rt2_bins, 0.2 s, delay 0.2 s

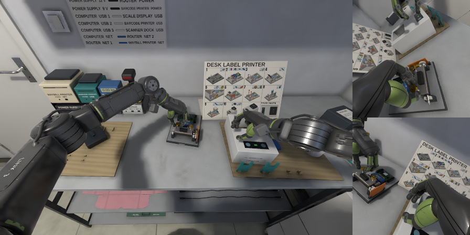R 462 -231 971, 23 26 -94, 96 8 26, 29, tips 15 25 125, 23 69 125, 6 69 125, -10 40 66, -22 39 59. L 562 -9 911, 1 -2 -100, -10 100 -2, 17, tips 20 -31 125, 24 -61 125, 7 -64 125, -10 -41 57, -22 -41 52. Base. Head 0 43. Camera 106 -2 1382, 72 0 -69, 0 -100 0

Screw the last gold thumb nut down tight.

0 128 128 128 128 128 128 177 128 128 128 128 128 128 128 128 128 128 128 128 128 128 128 128 128 128 128 128 187 196 126 130 128 128 127 128 128 128 128 128 129 130 128 128 130 128 128 128 128 128
